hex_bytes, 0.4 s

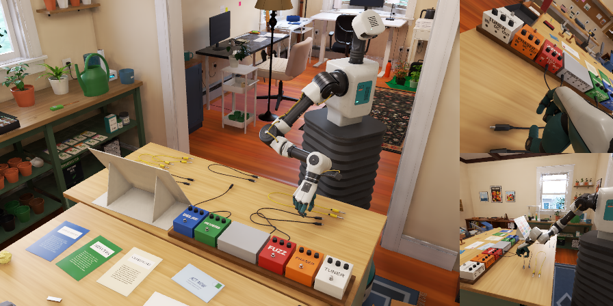R 317 997 1302, 7 100 2, -62 6 -78, 12, tips 18 28 107, 18 66 108, 6 43 74, -10 40 66, -22 39 59. Base. Camera 1051, 0 48 88, 100 0 0

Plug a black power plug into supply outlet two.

89F64487D7B47BA4C1DFE800800800800800800800800800800800800800800800800800800
